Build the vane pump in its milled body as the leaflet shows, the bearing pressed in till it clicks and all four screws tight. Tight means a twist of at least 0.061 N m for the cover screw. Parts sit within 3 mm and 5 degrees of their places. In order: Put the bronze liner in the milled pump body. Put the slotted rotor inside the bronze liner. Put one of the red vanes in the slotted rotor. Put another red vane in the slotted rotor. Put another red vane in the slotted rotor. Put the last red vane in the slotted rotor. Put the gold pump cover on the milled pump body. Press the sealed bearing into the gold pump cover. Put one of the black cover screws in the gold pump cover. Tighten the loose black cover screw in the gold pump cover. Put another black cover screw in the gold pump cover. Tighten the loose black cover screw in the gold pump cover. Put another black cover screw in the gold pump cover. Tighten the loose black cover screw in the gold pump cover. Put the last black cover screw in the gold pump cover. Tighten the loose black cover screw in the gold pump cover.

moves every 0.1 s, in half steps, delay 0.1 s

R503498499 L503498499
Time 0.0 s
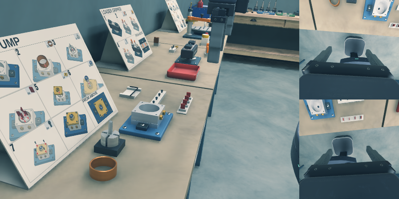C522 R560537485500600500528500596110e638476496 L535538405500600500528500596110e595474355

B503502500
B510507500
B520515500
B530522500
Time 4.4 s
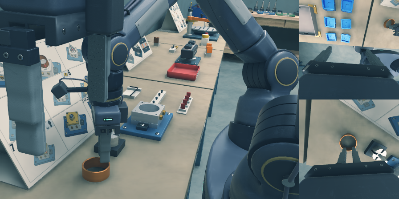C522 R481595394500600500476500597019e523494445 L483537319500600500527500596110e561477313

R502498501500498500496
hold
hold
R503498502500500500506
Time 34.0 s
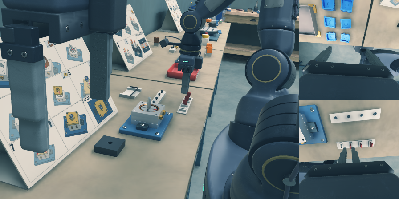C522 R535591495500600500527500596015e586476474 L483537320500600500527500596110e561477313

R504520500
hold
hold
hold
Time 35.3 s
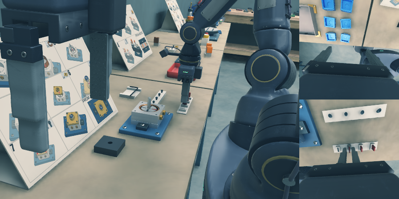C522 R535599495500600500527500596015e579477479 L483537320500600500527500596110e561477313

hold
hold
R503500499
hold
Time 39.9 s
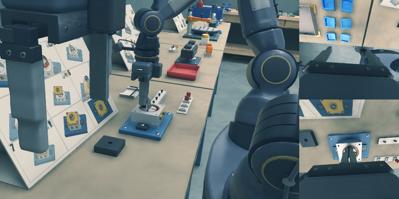C522 R500589458500600499526501597003e558480477 L483537320500600500527500596110e561477313

R503510499
hold
hold
hold
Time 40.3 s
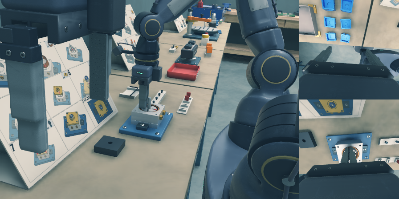C522 R500591458500600499526501597003e556481477 L483537320500600500527500596110e561477313

R502498501500500500514
R502498501500500500509
hold
hold
hold
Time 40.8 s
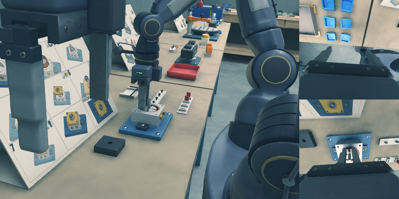C522 R500591458500600499526501597017e556481477 L483537320500600500527500596110e561477313

hold
hold
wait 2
R503482499
R503462499
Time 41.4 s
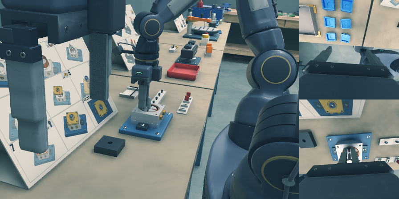C522 R500590458500600499526501597012e557480477 L483537320500600500527500596110e561477313

R507446507
R517442518
R529458534
R541480548500500500505
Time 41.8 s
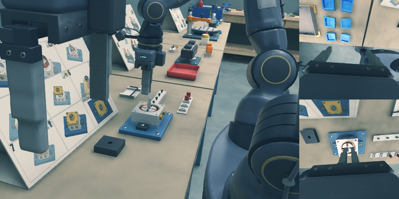C522 R502579461500600499526501597012e565478476 L483537320500600500527500596110e561477313

R555502564
R563514574
R567520574
R568522572503500499505
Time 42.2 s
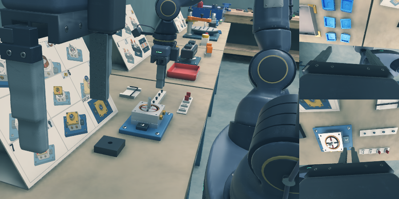C522 R514580475500600499526501597017e577476476 L483537320500600500527500596110e561477313

R568522572
R566522573
R561522573500502500500
R561524573
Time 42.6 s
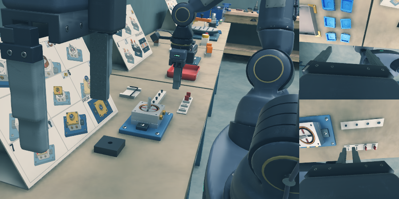C522 R528585491500600499526501597018e585476474 L483537320500600500527500596110e561477313

R556522562503500499503
R542520547503500499500
R525524527500500500495
R512528512500500500500
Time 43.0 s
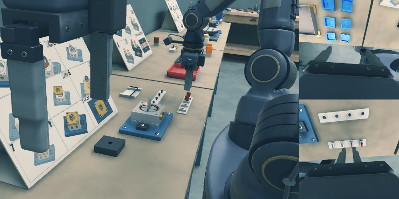C522 R539591503500600500527500596021e586476475 L483537320500600500527500596110e561477313

R505518503
R502504501501500498505
R501498498
hold
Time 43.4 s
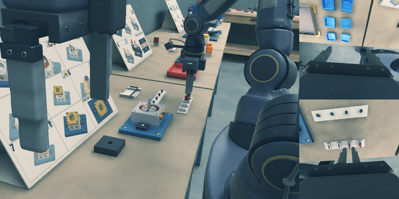C522 R539594504501600500527500596016e583476477 L483537320500600500527500596110e561477313

hold
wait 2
R502508501
R501516503
R499520502
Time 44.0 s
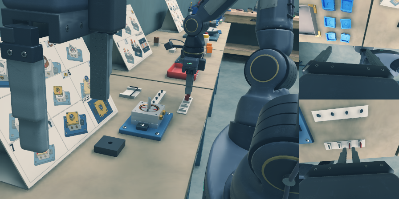C522 R539594504500600500527500596016e583477477 L483537320500600500527500596110e561477313

R498516499501500503500
R501510498
R502504501500500500500
hold
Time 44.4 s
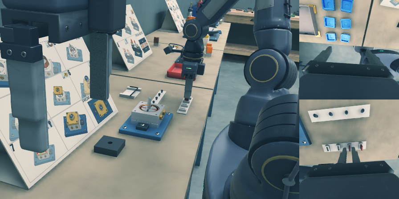C522 R539598504500600500527500596016e580477479 L483537320500600500527500596110e561477313

hold
hold
R501500498500500500484
hold
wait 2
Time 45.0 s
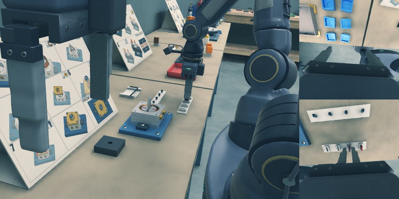C522 R539598504500600500527500596015e580478480 L483537320500600500527500596110e561477313

hold
hold
hold
hold
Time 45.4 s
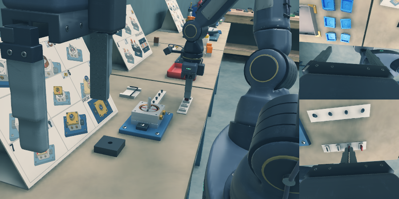C522 R539598504500600500527500596003e580478480 L483537320500600500527500596110e561477313

R502486501
R500474500500498500500
R498466499500486500500
R496460495500474500500
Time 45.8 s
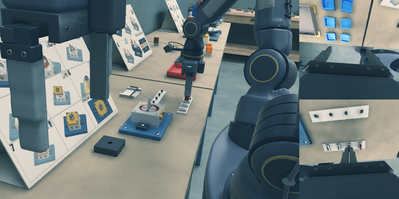C522 R539596505500600500526500597003e581477478 L483537320500600500527500596110e561477313

R489460487500468500500
R483462478500464500500
R479472469500462500500
R477482465500464500500
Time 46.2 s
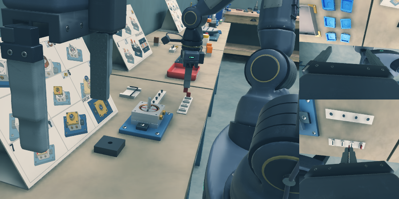C522 R536587502500600500503500600003e587475474 L483537320500600500527500596110e561477313

R474490463500464500500
R470494461499462502500
R471494459499462502500
R472494454500464500500
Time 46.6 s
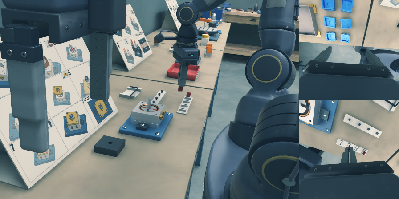C522 R530585494500600500475500597003e587475474 L483537320500600500527500596110e561477313

R473494453500464500500
R473494456500462500500
R473496460500464500500
R472496462498464499500
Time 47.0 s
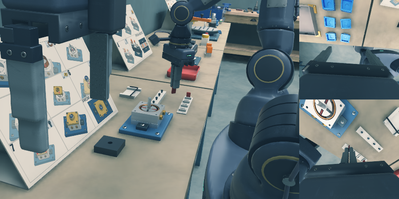C522 R524583484500600500448500586003e584476474 L483537320500600500527500596110e561477313

R469496462498464499500
R469496462499464502500
R470496461499462502500
R472496462500462500500
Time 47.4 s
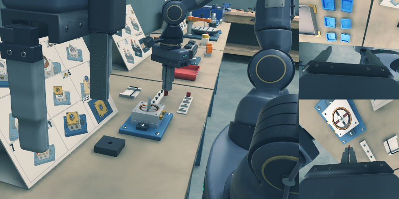C522 R517583475500600500427500568003e579476476 L483537320500600500527500596110e561477313

R471494463500464500500
R471494463499464502500
R474496463499466502500
R475502464500468500500
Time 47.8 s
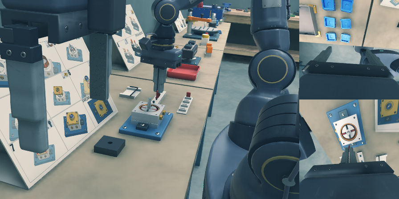C522 R511582467500600500411500545003e573477477 L483537320500600500527500596110e561477313

R483510478500474500500
R492516490499484502500
R498512499499492502500
hold
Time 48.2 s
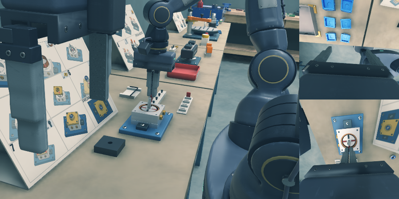C522 R506584462500600500404500527003e567478478 L483537320500600500527500596110e561477313

hold
hold
R503500499
R503504499500502500500
R501506498
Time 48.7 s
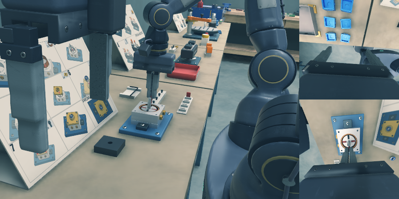C522 R506584462500600500403500526003e567478478 L483537320500600500527500596110e561477313

R501508498e493506507
R501508498
R502510501
R499508502
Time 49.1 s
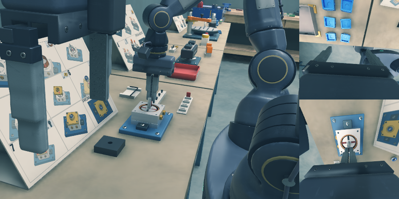C522 R506586462500600500404500526003e565479479 L483537320500600500527500596110e561477313

R499508502
R500510500
R502510501
R502510501
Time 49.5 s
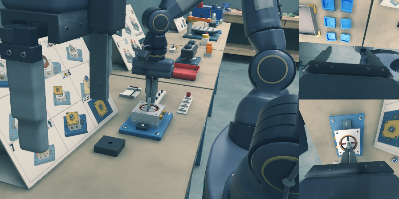C522 R506589462500600500404500526003e563480480 L483537320500600500527500596110e561477313

R503510499
R503508499
hold
hold
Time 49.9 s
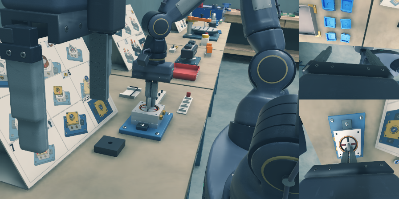C522 R506591462500600500404500527003e562481480 L483537320500600500527500596110e561477313

hold
R503498499500500500514
R503498499500500500509
hold
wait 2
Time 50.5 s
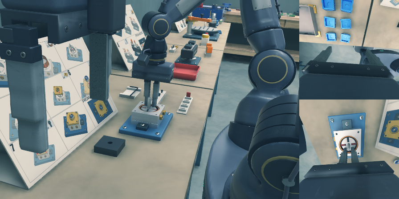C522 R506591462500600500404500527012e562481480 L483537320500600500527500596110e561477313

hold
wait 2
R502488501
R503476502500504500500
R508474510500514500500
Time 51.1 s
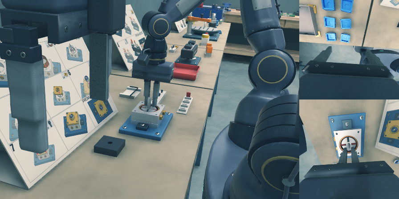C522 R506590462500600500404500526012e563480480 L483537320500600500527500596110e561477313

R515478518500522500500
R523490531500530500500
R532500540500536500500
R535504547500538500500
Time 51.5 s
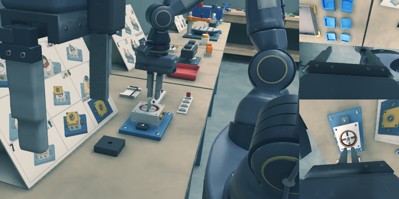C522 R509586466500600500409500541012e569479479 L483537320500600500527500596110e561477313

R535502550500538500504
R535504550500538500500
R535506547501538498500
R534506544501538498500
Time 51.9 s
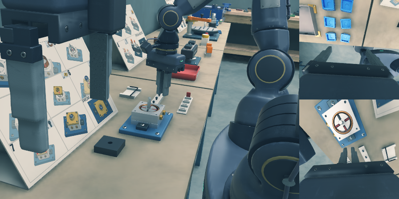C522 R517587478500600499427500568012e576477478 L483537320500600500527500596110e561477313

R532504543502538501505
R533504546502536501500
R534502549500538500497
R533500546500538500500
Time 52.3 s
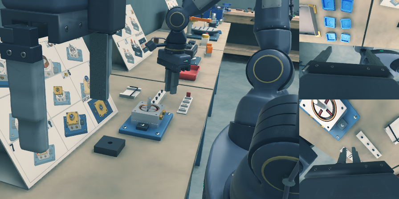C522 R524588488500600500449500586017e581477477 L483537320500600500527500596110e561477313

R533500546500538500500
R531504545500536500508
R532504548500538500500
R533504546500538500500
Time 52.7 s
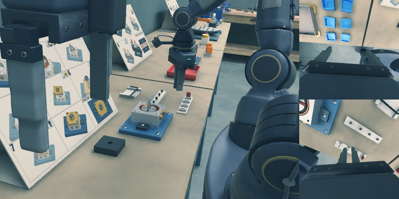C522 R530589497500600500473500596014e583476476 L483537320500600500527500596110e561477313

R534504544501536498500
R534504544503536499500
R535506547502538501500
R532510540500536500500
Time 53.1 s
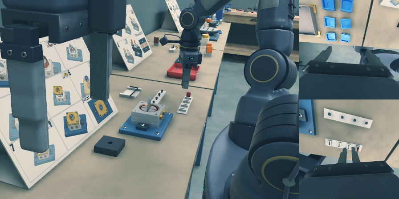C522 R537590508500600500505500600015e584477477 L483537320500600500527500596110e561477313

R529514534500532500500
R518518520500522500500
R507518507500512500500
R504512500
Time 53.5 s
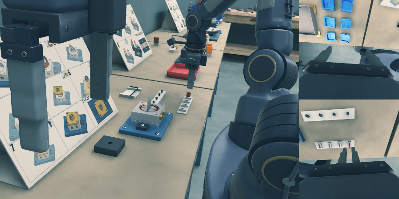C522 R542593514500600500524500597015e582477478 L483537320500600500527500596110e561477313

hold
hold
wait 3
R498500499
hold
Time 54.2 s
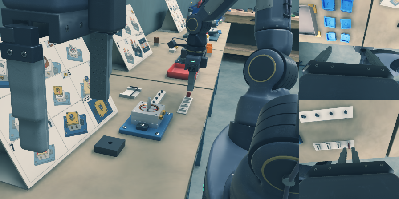C522 R542595514500600500526500596015e581478479 L483537320500600500527500596110e561477313

hold
hold
R500504500
R500512500
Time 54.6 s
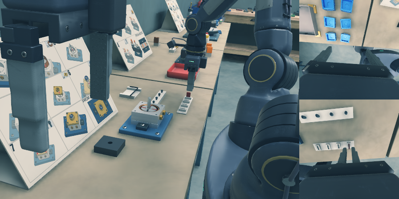C522 R542595514500600500526500596015e581478480 L483537320500600500527500596110e561477313

R501514498
R501514498
R501510498
R501504498
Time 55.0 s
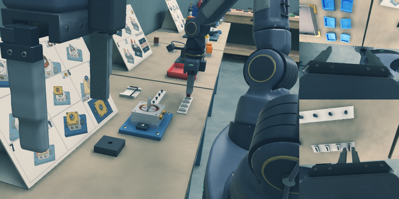C522 R542598514500600500526500596015e579479481 L483537320500600500527500596110e561477313

hold
R501498498500500500485
hold
hold
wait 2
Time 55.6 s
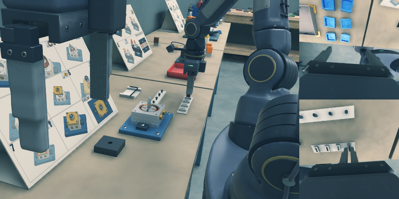C522 R542598514500600500526500596003e579479481 L483537320500600500527500596110e561477313

hold
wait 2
R500488500
R501476498500504500500
R499462495500512500500
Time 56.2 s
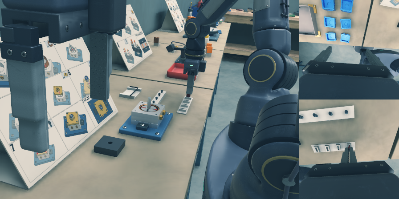C522 R542597514500600500526500596003e579478481 L483537320500600500527500596110e561477313

R496454488500520500500
R483456471500528500500
R471462452500532500500
R466464441500536500500
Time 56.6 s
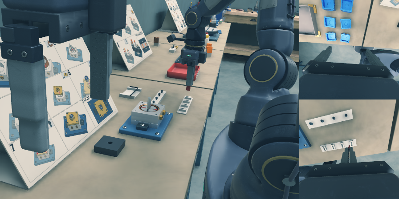C522 R540589511500600500540500592003e585476476 L483537320500600500527500596110e561477313

R466468441500536500500
R463472442498536499500
R461472441497538501500
R460472438499538502500
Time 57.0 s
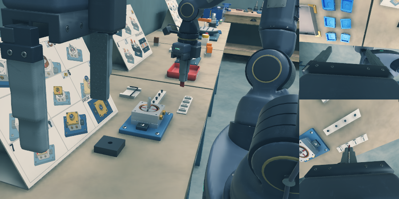C522 R532581498500600500563499578003e588475473 L483537320500600500527500596110e561477313

R461474437500538500500
R462474439500538500500
R462474439499538502500
R464474440497538501500
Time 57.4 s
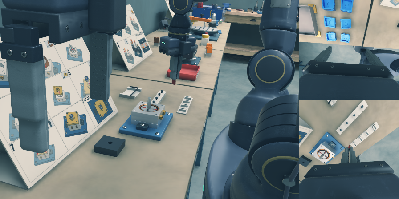C522 R523575485500600501583499556003e588475473 L483537320500600500527500596110e561477313

R464474440498538499500
R465474439500536500500
R464474436499538502500
R462476435499538502500
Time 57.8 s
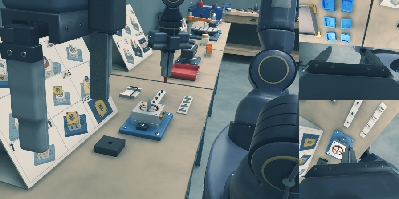C522 R515570471501600500595499531003e584475473 L483537320500600500527500596110e561477313

R462488435500538500500
R467510442500536500500
R471532452499536502500
R480556467499536502500
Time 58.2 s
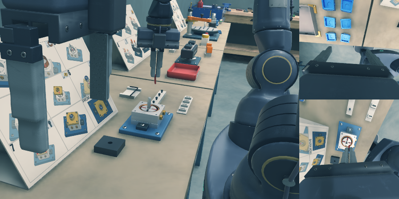C522 R506568458501600500600499503003e575476474 L483537320500600500527500596110e561477313

R489570479499534502500
R497560493499528502500
R501542503499520502500
R502520504500510500500
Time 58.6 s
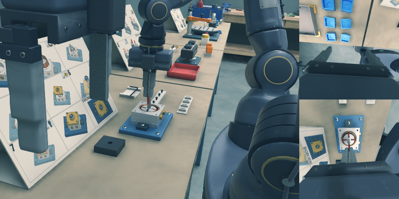C522 R503581453500600500598500478003e564477474 L483537320500600500527500596110e561477313

hold
hold
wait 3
R503500502
hold
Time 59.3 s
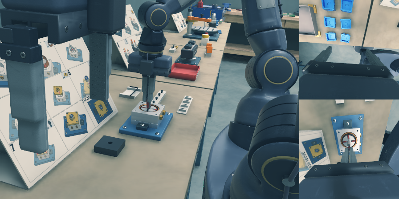C522 R503584453500600500597500474003e562478474 L483537320500600500527500596110e561477313

hold
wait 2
R503502499
R503506499500498500500
R503510499
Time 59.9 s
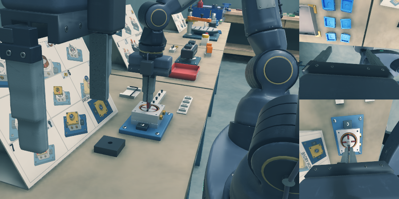C522 R503584453500600500597500474003e562478474 L483537320500600500527500596110e561477313

R503510502
R502510501
R503510499
R504512498
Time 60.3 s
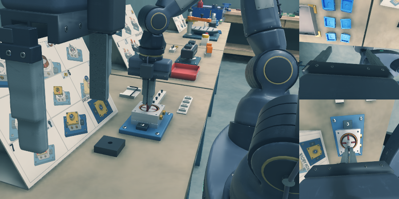C522 R503587453500600500597500475003e560478474 L483537320500600500527500596110e561477313

R503512499
R502510501
R502510501
R502510501
